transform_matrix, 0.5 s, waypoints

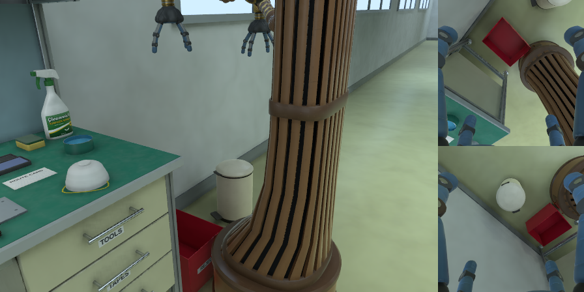R 435 -609 1093, 0 0 -100, 0 100 0, 195, tips 0 -110 179, 109 0 179, 0 109 179, -109 0 179. L 587 -27 1165, 0 0 -100, 0 -100 0, 195, tips 0 110 179, 110 0 179, 0 -110 179, -110 0 179. Camera -545 1181 1307, 54 -75 -37, -82 -58 -2
right matrix: -1.000 0.000 -0.001 0.435 0.000 1.000 0.001 -0.609 0.001 0.001 -1.000 1.093; gripper: 0.195; thumb: 0.000 -0.110 0.179; index: 0.109 0.000 0.179; middle: 0.000 0.109 0.179; ring: -0.109 0.000 0.179
left matrix: 1.000 -0.001 -0.002 0.587 -0.001 -1.000 0.001 -0.027 -0.002 -0.001 -1.000 1.165; gripper: 0.195; thumb: 0.000 0.110 0.179; index: 0.110 0.000 0.179; middle: 0.000 -0.110 0.179; ring: -0.110 0.000 0.179

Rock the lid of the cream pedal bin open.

right matrix: -1.000 0.000 -0.001 0.435 0.000 1.000 0.001 -0.608 0.001 0.001 -1.000 1.093; gripper: 0.066; thumb: 0.000 -0.006 0.180; index: 0.051 0.004 0.191; middle: -0.001 0.051 0.191; ring: -0.051 0.002 0.191
